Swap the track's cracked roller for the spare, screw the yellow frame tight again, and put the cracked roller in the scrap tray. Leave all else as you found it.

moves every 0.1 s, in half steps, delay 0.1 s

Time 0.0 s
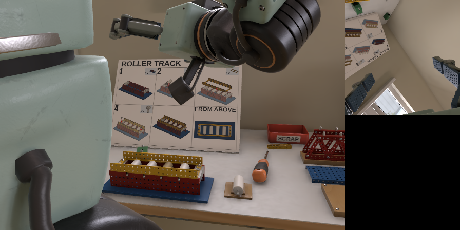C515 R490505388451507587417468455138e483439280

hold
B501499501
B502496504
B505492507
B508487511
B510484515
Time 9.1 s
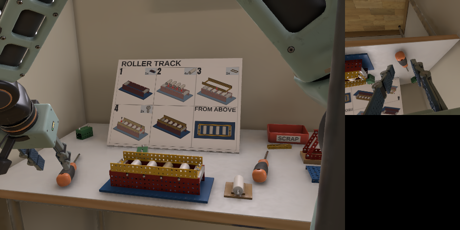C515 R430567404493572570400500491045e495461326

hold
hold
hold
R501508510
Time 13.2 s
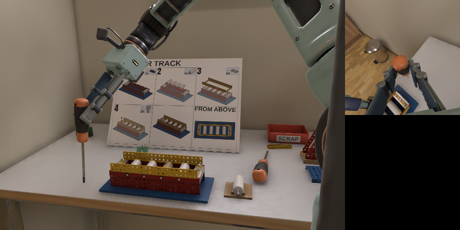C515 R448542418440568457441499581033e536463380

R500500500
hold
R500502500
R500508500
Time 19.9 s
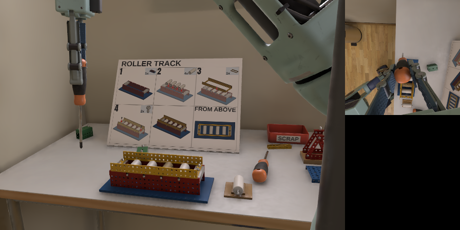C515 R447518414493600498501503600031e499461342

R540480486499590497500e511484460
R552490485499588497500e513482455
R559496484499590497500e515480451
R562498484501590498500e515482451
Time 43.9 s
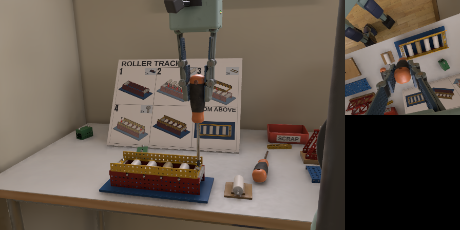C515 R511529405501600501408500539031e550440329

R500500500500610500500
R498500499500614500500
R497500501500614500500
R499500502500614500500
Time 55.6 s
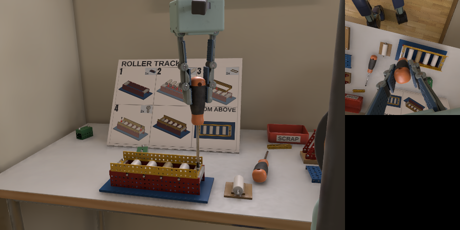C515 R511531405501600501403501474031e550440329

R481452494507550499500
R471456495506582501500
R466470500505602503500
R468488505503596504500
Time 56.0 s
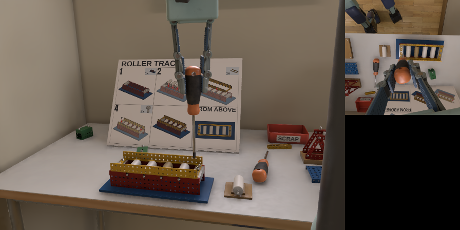C515 R507524404501600505400501507031e552440328

R469498506502592505500
R469500506502594505500
R468500508502594505500
R468500508502592505500
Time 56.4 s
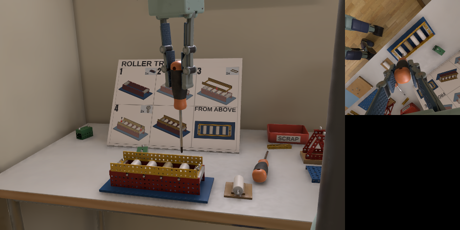C515 R500522406502600505437497577031e546440330

R467500507502594505500e468504505
R467500507502594505500
R467500507502594505500
R472500510503594504500
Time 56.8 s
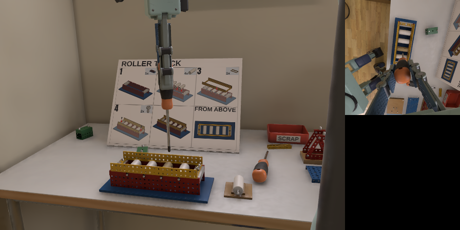C515 R493522407501600505494495600031e540441331

R468500508502592505500
R468500508502592505500
R470500509502592505500
R470500509502592505500
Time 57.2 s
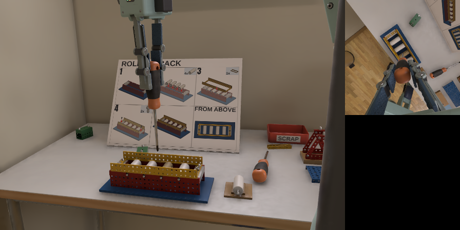C515 R486522409502600505562495579031e534442333

R468500508502594505500
R468500508502594505500e462512499
R470500509502592505500e458514497
R470500509502592505500
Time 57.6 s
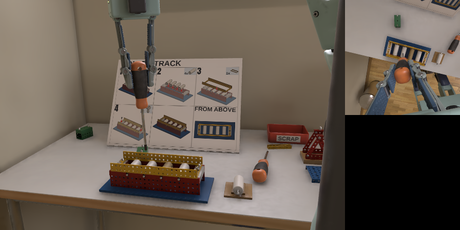C515 R479522411501600505600498510031e523446334

R471500511504592505500
R472500510503592504500
R471500507502592505500
R469502510502594505500
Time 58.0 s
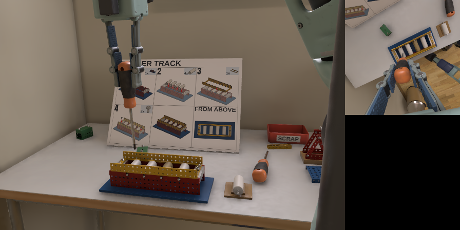C515 R473522413502600505587501450031e517448334

R471502511501594507500e452526501
R471506511499590506500e451528502
R475512512498582504500
R488522514496554503500
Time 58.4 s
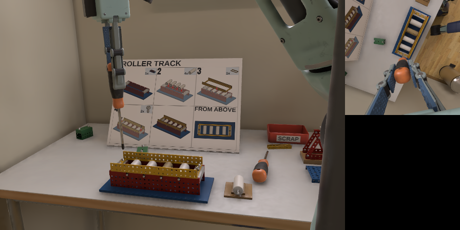C515 R466523416501600504533504406031e507454334

R498526512494522503500
R501516507
hold
R498500499500500500500
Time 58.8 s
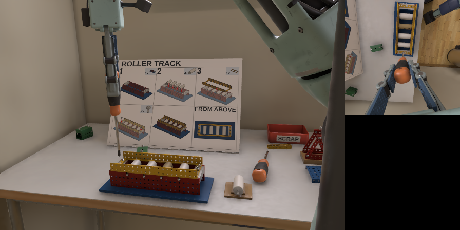C515 R465527418500600500508500400031e502457338

R500498500
hold
hold
R500500500
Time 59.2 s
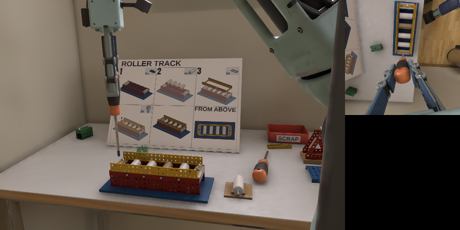C515 R465527418500600500508500400031e502457338

R500502500
R501506498
R502510496
R500512496
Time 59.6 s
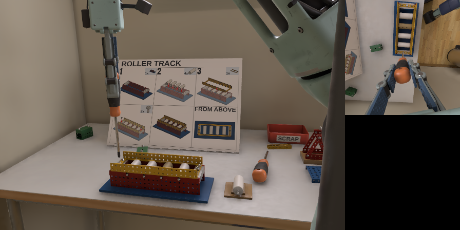C515 R465528418500600500508500400031e502457338

R499510497
R500510500
R500510500500502500500
R500512500
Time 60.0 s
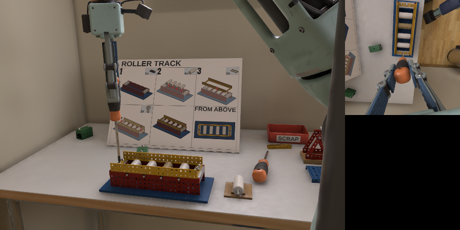C515 R465531418500600500508500400031e502457337

R500512500
R500500500
hold
hold
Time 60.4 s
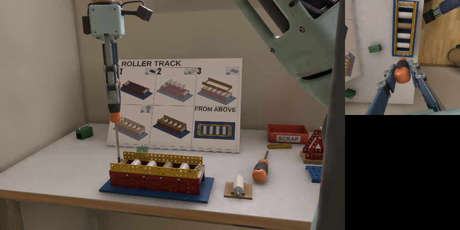C515 R465531417500600500507500400031e502457337

hold
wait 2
R500504500
R500508500500492500500
R500510500500452500500
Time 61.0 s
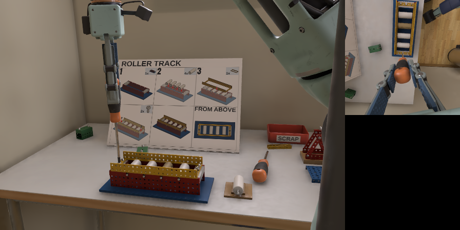C515 R465531417500600501508501400031e502457337

R499510502500408500500
R499510502498390499500
R499510502498386499500
R500510500500386500500e518492512
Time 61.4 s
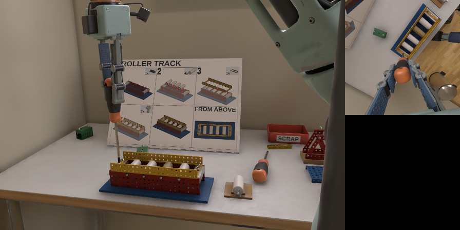C515 R465531418500600500568500427031e506455340

R501510498500384500500e516492509
R500510500498386499500
R500508500498384499500
R501508498498388499500
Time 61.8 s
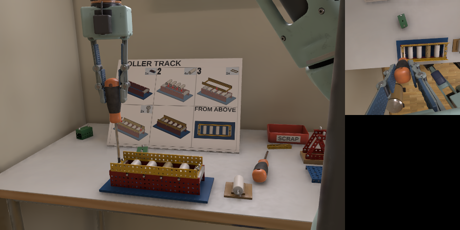C515 R464531417499600500600501506031e510453342

R501508498498388499500
R503508499498386499500
R503508499498386499500e509500509
R503508499499386497500
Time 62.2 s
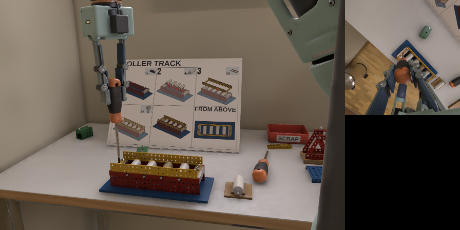C515 R464531417499600500561500579031e515452345

R503508499499386497500
R502508501499386497500
R504508502499388497500
R504508502499386497500
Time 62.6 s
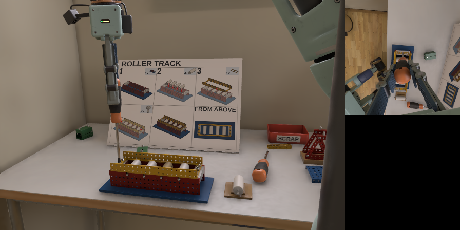C515 R465531417500600500480500598031e517451347

R504508502498384499500
R502508501498386499500e507500508
R502508501501388498500
R502508501501386498500
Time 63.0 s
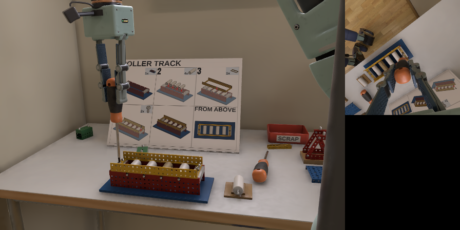C515 R465531417500600500412500547031e520451350

R501508503498394499500
R501498503498434499500
R502488501500484500500
R503486499500544500500
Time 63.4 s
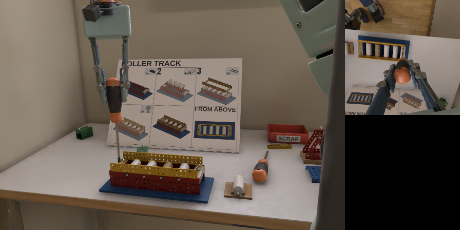C515 R465531417500600500401500488031e522451352

R501492498500592500500
R498500499501608498500
R498500499501610498500e482502488
R500500500500610500500
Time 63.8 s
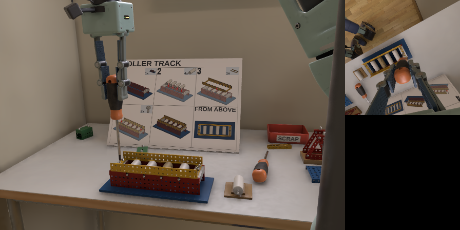C515 R465530417501600500415500553031e521451350

R500500500500612500500
R500500500500612500500
R498498499500612500500
R498500499500610500500e482504488
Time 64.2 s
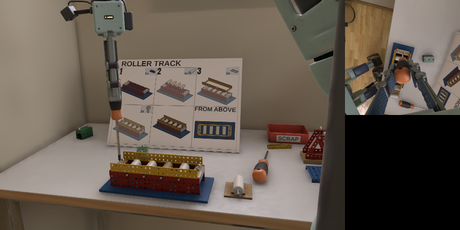C515 R465530417500600500485500599031e518451348

R498500499500614500500
R498500499501614498500
R501498503501612498500
R499500502500614500500
